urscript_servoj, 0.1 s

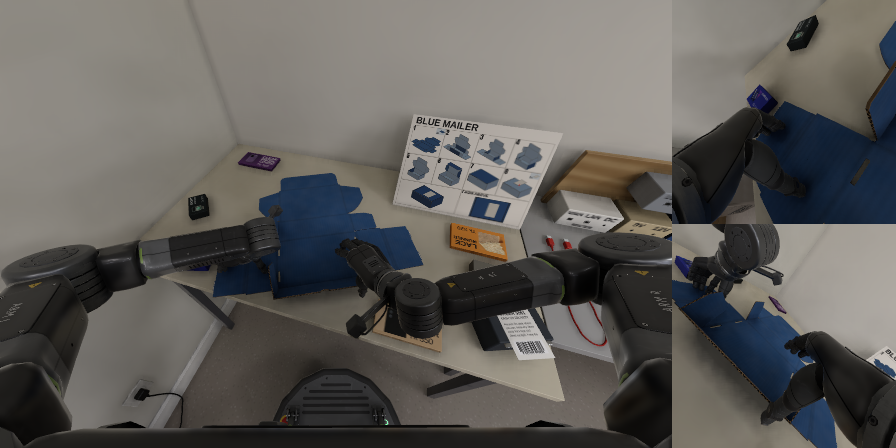R joints 69 42 -108 135 -7 -68 89, 361 -38 896, 33 19 -92, 81 45 38, 96, tips 15 -12 123, 21 106 124, 4 106 125, -13 107 122, -28 105 102. L joints 62 40 -88 104 39 -108 139, 426 257 815, 1 1 -100, -27 -96 -2, 93, tips 14 8 124, 20 -98 126, 3 -102 124, -12 -101 122, -28 -101 104. Torso joints 323. Base. Head 0 49. Camera 77 -1 1411, 65 0 -76, 0 -100 0
servoj([1.1985, 0.7325, -1.8842, 2.3565, -0.1155, -1.1823, 1.5483]) # right
rq_move(0) # right
set_thumb([0.015, -0.012, 0.123]) # right
set_index([0.021, 0.106, 0.124]) # right
set_middle([0.004, 0.106, 0.125]) # right
set_ring([-0.013, 0.107, 0.122]) # right
set_little([-0.028, 0.105, 0.102]) # right
servoj([1.0792, 0.7039, -1.5426, 1.8118, 0.6847, -1.8818, 2.4273]) # left
rq_move(8) # left
set_thumb([0.014, 0.008, 0.124]) # left
set_index([0.020, -0.098, 0.126]) # left
set_middle([0.003, -0.102, 0.124]) # left
set_ring([-0.012, -0.101, 0.122]) # left
set_little([-0.028, -0.101, 0.104]) # left
set_torso([0.323])
set_base([0.000, 0.000, 0.0000])
set_head([-0.0020, 0.8486])

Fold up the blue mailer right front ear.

servoj([1.1683, 0.6872, -1.8723, 2.2632, -0.1256, -1.1404, 1.5504]) # right
set_thumb([0.015, -0.013, 0.123]) # right
servoj([1.0646, 0.7001, -1.5536, 1.7962, 0.6773, -1.8609, 2.4286]) # left
rq_move(49) # left
set_thumb([0.015, 0.003, 0.126]) # left
set_index([0.020, -0.100, 0.126]) # left
set_middle([0.004, -0.099, 0.125]) # left
set_ring([-0.012, -0.102, 0.122]) # left
set_base([0.000, 0.000, -0.0001])
set_head([-0.0004, 0.8483])
